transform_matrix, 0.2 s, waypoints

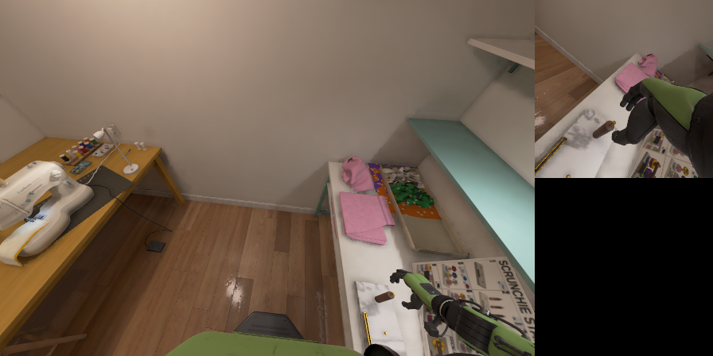R 285 -434 949, 0 0 -100, 100 8 0, 52, tips 15 14 124, 24 80 125, 6 81 126, -10 40 66. Base. Head 5 48. Camera 128 6 1660, 67 6 -74, 9 -100 0
matrix: -0.083 0.997 0.002 0.285 0.997 0.083 -0.001 -0.434 -0.001 0.002 -1.000 0.949; gripper: 0.052; thumb: 0.015 0.014 0.124; index: 0.024 0.080 0.125; middle: 0.006 0.081 0.126; ring: -0.010 0.040 0.066
base: 0.000 0.000 0.000
head: 0.086 0.837

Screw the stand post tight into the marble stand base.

matrix: -0.083 0.997 0.002 0.285 0.997 0.083 -0.001 -0.433 -0.001 0.002 -1.000 0.933; thumb: 0.015 0.013 0.124; index: 0.024 0.080 0.126; middle: 0.006 0.081 0.125; ring: -0.010 0.040 0.065
base: 0.000 0.000 0.001
head: 0.087 0.840
